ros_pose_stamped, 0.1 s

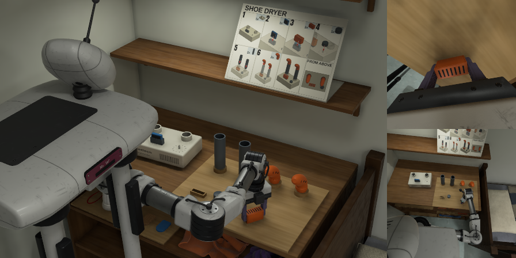R 566 -335 851, 0 0 -100, 81 -59 0, 64. Base. Camera -778 -937 2064, 73 46 -51, 51 -86 -3
pose: {position: {x: 0.5662, y: -0.3351, z: 0.8513}, orientation: {x: 0.892, y: 0.452, z: 0.000, w: 0.001}}
gripper: {position: 0.0643}
base: {forward: 0.0000, left: 0.0000, turn_left: 0.000}

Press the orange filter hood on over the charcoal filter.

pose: {position: {x: 0.5662, y: -0.3351, z: 0.8703}, orientation: {x: 0.892, y: 0.452, z: 0.000, w: 0.001}}
gripper: {position: 0.0547}
